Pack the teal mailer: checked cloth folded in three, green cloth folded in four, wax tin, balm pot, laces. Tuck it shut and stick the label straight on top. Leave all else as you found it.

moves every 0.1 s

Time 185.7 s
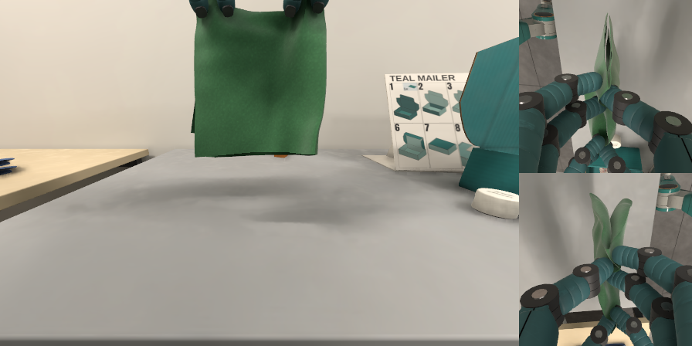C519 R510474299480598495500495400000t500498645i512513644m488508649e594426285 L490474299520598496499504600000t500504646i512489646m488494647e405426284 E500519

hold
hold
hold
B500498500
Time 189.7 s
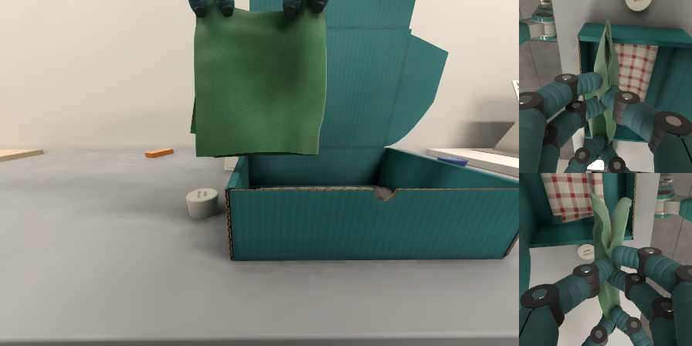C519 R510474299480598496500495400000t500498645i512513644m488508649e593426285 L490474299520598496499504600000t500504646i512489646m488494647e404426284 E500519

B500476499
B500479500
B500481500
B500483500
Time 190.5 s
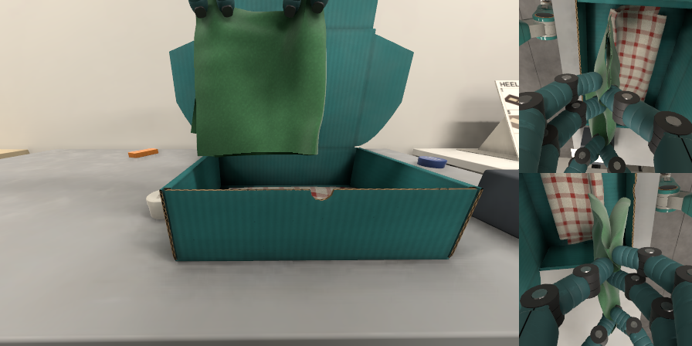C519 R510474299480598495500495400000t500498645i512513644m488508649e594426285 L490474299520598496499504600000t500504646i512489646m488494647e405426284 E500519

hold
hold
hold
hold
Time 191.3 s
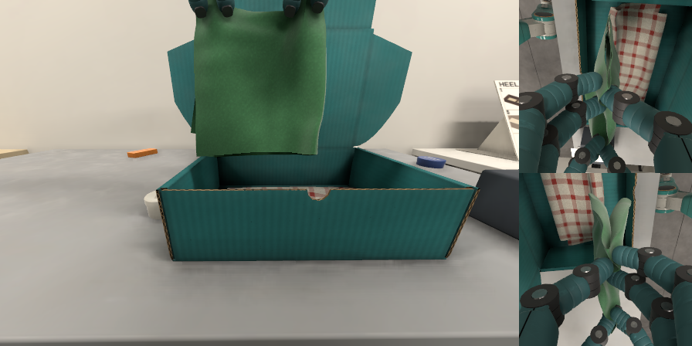C519 R510474299480598495500495400000t500498645i512513644m488508649e594426285 L490474299520598496499504600000t500504646i512489646m488494647e405426284 E500519

hold
hold
hold
hold
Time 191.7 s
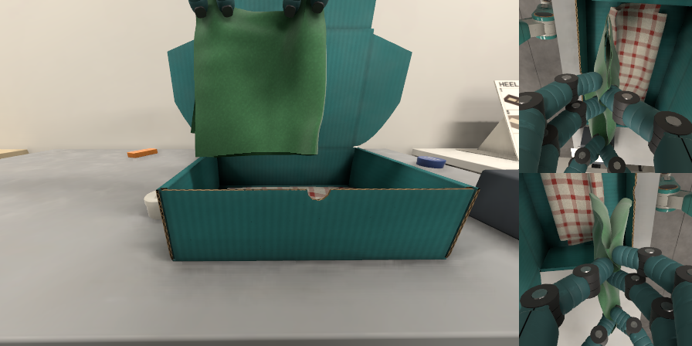C519 R510474299480598495500495400000t500498645i512513644m488508649e594426285 L490474299520598496499504600000t500504646i512489646m488494647e405426284 E500519

hold
hold
R518502507500498500500 L519502505500498500500
R534506512500496500500 L536506510500496500500
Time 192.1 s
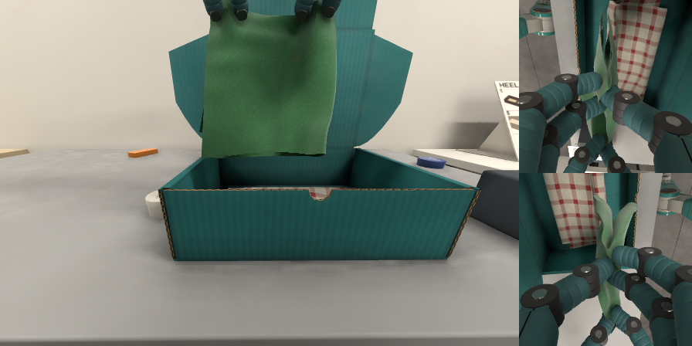C519 R513474300480598495501496400000t500498645i512513644m488508649e597427285 L493474300521598496498504600000t500504646i512489646m488494647e409426286 E500519

R535516511501496501500 L536515509501497500500
R525525507502497501500 L525524505502498499500
R511529500502498500500e514510494 L511529499503498499500
R503530494502499499500e508507497 L503530494503499500500
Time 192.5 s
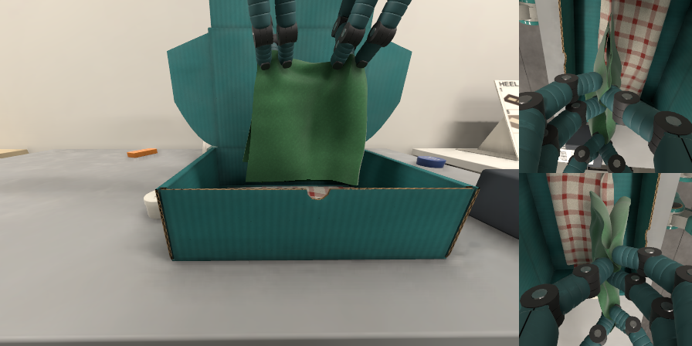C519 R524485303479598497506498400000t500498645i512513644m488508649e606433281 L504485302521598500494502600000t500504646i512489646m488494647e418428291 E500519

R500526489502500500500e506506498 L500526489502500500500
R501520485502500500500 L501520485
R501516482 L501515482501500500500
R501513482501500500500 L500513482501500500500
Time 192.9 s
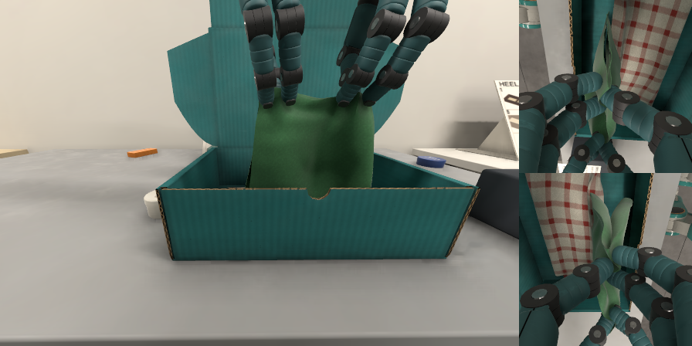C519 R524494296480598499506500400000t500498645i512513644m488508649e609435280 L505494295521598501494500600000t500504646i512489646m488494647e418430292 E500519

R501508489 L500508489
R500502496
hold
hold
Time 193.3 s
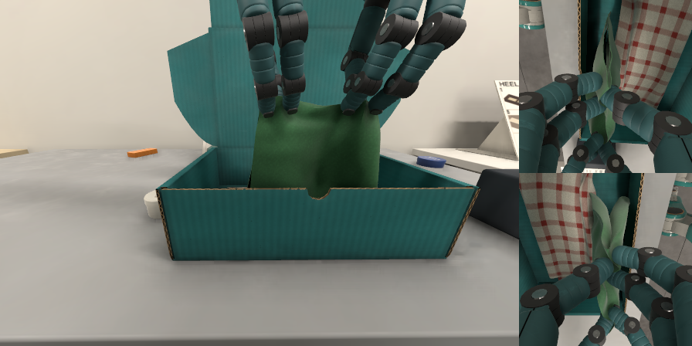C519 R524495294479598500506501400000t500498645i512513644m488508649e610436279 L505495293521598502494500600000t500504646i512489646m488494647e418430292 E500519

hold
hold
hold
hold
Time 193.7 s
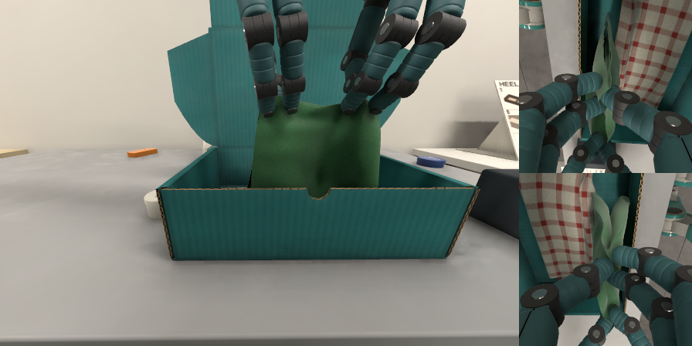C519 R524495294479598499506501400000t500498645i512513644m488508649e610436279 L505495293521598502494500600000t500504646i512489646m488494647e418430293 E500519

hold
hold
hold
hold
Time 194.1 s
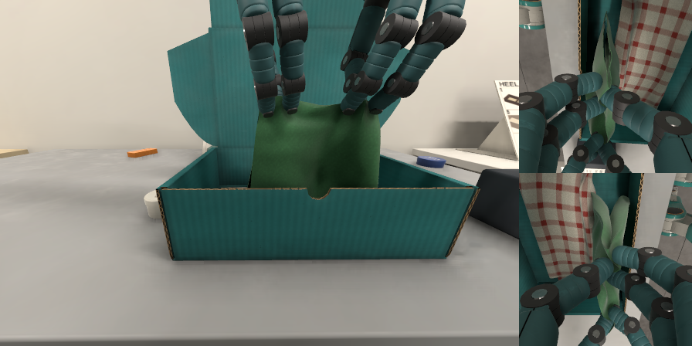C519 R524495294479598499506501400000t500498645i512513644m488508649e610436279 L505495293521598502494500600000t500504646i512489646m488494647e418430293 E500519

hold
hold
hold
hold
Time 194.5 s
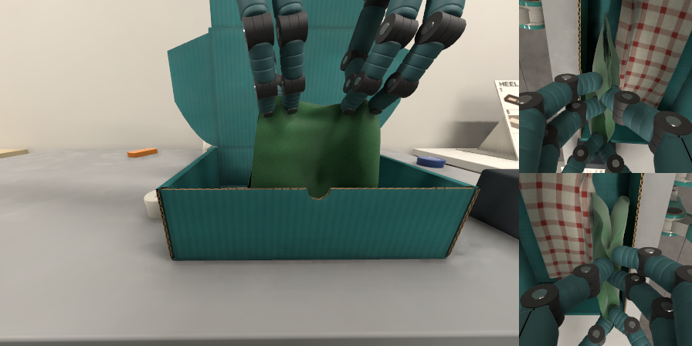C519 R524495294479598499506501400000t500498645i512513644m488508649e610436279 L505495293521598502494500600000t500504646i512489646m488494647e418430293 E500519

hold
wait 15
R498509509503503500500 L498510510504503500500e498501500
R496519518506505501500 L495519520507505500500
R496524522508504501500 L496524523508504500500
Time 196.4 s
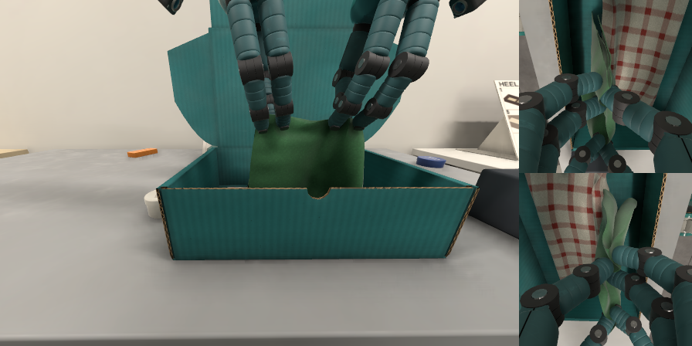C519 R523499298479598504502505400000t500498645i512513644m488508649e609437281 L504499298521598506498494600000t500504646i512489646m488494647e417431293 E500519

R498525522509502500500t500513493i500498500m500482492 L498525523509502500500
R500526521509500500500t500515491i500496499m500480490 L500526522509501500500
R500526521509500500500t500518490i500495498m500478489e498511506 L500526521509500500500
R501527521509500500500t500520488i500494498m500476488e496510506 L500526521509499500500
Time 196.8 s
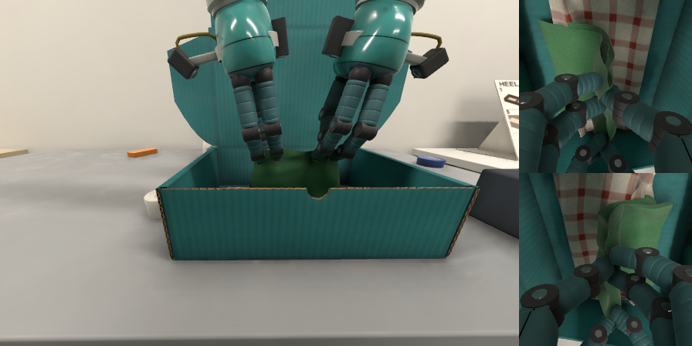C519 R523510308479596517501518402000t500498645i512511644m488507649e608442284 L504510308521596518500482598000t500504646i512489646m488494647e418437295 E500519

R501527522509500500500t500517490i500496499m500478489 L499527521509500500500
R500527522509500500500t500519488i500495498m500476488 L499527521509500500500
R500527521509500500500t500521486i500493497m500474486 L499527521509500500500
R501526521509500500500t500522486i500492497 L500526522509500500500
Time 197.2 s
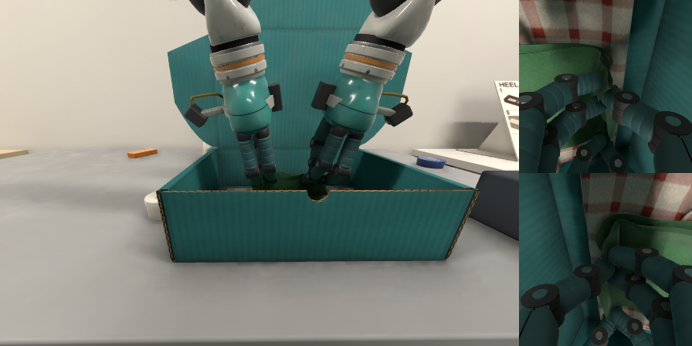C519 R523524319479593531501532405000t500499645i512511643m488507649e606450287 L503524318521592532500467595000t500504646i512489646m488494647e420444298 E500519

R500524520509500500500 L499524520508500500500t500476485m500520489
R500515512t500513491i500496498m500482490 L499515512505500500500t500485490i500511495m500513492e505508503
R500505504t500496498i500502501m500498495e500503501 Lt500502497i500501499m500499497
R501500500t500483500i500507503m500509497e501496499 Lt500514500i500493501m500489499
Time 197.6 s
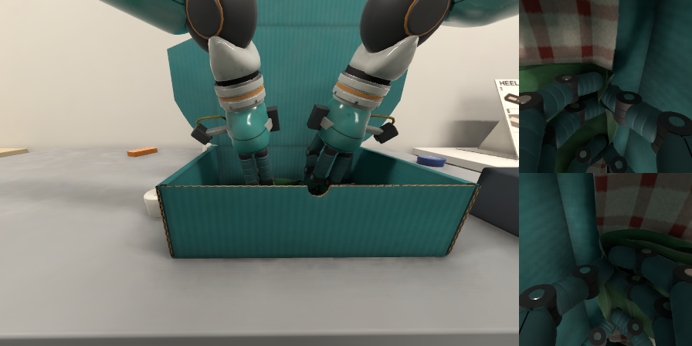C519 R522528323479590537501538408000t500497643i512511643m488508647e605454288 L503529323521590538500462592000t500505644i512490645m488493646e422447300 E500519

Rt500481502i500508504m500511498 Lt500516500i500491501m500487500
R500503499500500500500t500482502m500512500 Lt500515501m500487501
Rt500493501m500506500 Lt500506501i500496501m500494501
Rt500499500m500502500 Li500496501m500499500
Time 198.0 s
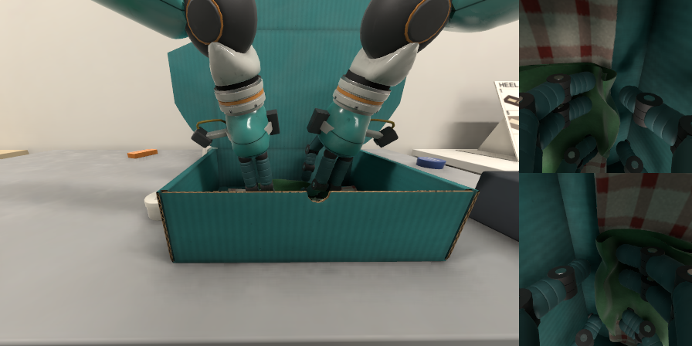C519 R523530323479590537501538408022t500479645i512517646m488518646e605454288 L503530323521590537500462592021t500520645i512484646m488481647e422447299 E500519

hold
Lt500499500i500496502m500501500
Rt500501500
Ri500503500
hold
R501497499 L500498499i500496501
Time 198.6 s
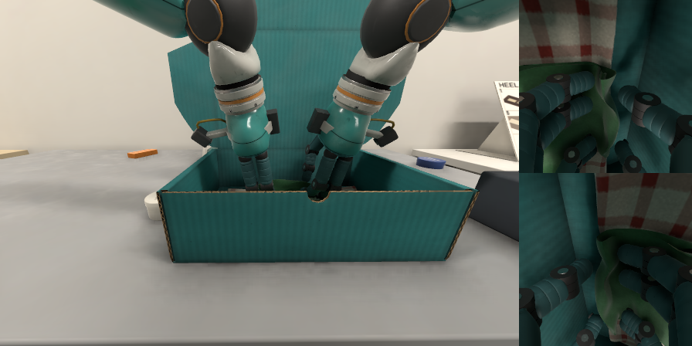C519 R523529323479590537501538408021t500481645i512518646m488518646e605454288 L503529323521590537500462592020t500519646i512483646m488482646e422447299 E500519

R503483494i500502501 L497484494
R506467489t500495500i500505500m500505500 L494468489i500496501
R506457487t500486500i500512500m500513500 L494458488i500501500
R506455488500501500500t500479500i500520500m500521500 L495456488t500504500i500497499m500496500
